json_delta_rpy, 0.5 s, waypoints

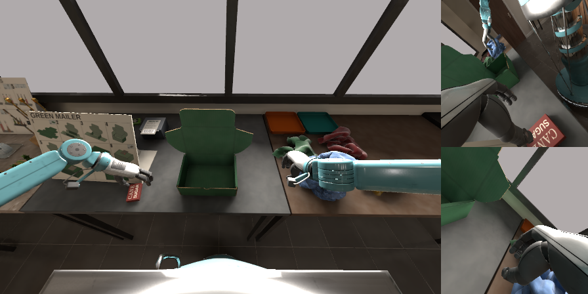R 421 -255 967, 9 0 -100, 100 -1 9, 32, tips 15 23 124, 21 70 125, 4 70 125. L 393 327 921, 0 0 -100, -14 99 0, 68, tips 15 -5 125, 21 -88 125, 4 -89 125. Base. Head 0 49. Camera 118 0 1453, 66 0 -75, 0 -100 0

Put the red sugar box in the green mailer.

{"right": {"position": {"x": -0.1, "y": 0.0, "z": 0.0}, "thumb": {"thumb_x": -0.1, "thumb_y": -0.4, "thumb_z": 0.8}, "index": {"index_x": -0.3, "index_y": -0.8, "index_z": 0.1}, "middle": {"middle_x": -0.2, "middle_y": -0.2, "middle_z": 0.4}}, "left": {"position": {"x": -16.9, "y": 30.7, "z": -13.5}, "rotation": {"roll": 0.0, "pitch": 0.4, "yaw": 2.0}, "grip": 0.72, "thumb": {"thumb_x": 0.1, "thumb_y": 0.1, "thumb_z": 0.0}, "index": {"index_x": 0.0, "index_y": -0.2, "index_z": 0.0}, "middle": {"middle_x": 0.1, "middle_y": -0.5, "middle_z": 0.0}}, "base": {"forward": -0.1, "left": 0.0, "turn_left": 0.0}, "head": {"pan": 0.2, "tilt": -0.1}}
